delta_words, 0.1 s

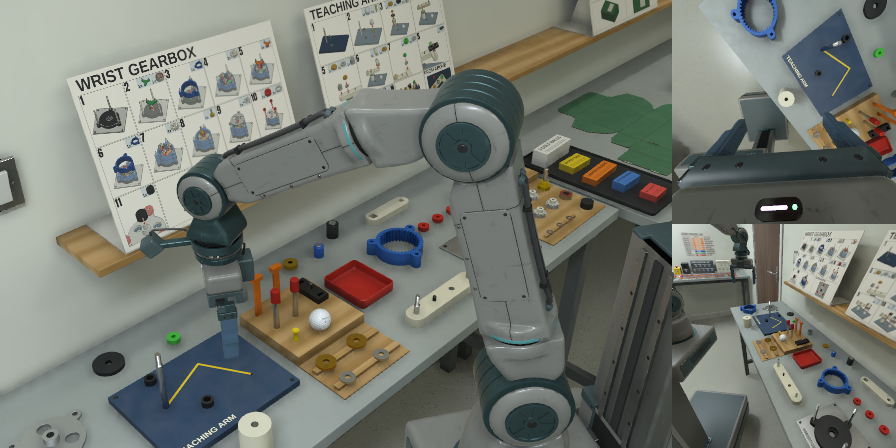R -160 701 842, 0 100 0, -25 0 97, 110. Base. Camera 989, 0 54 84, 100 0 0

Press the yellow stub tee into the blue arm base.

R down 10
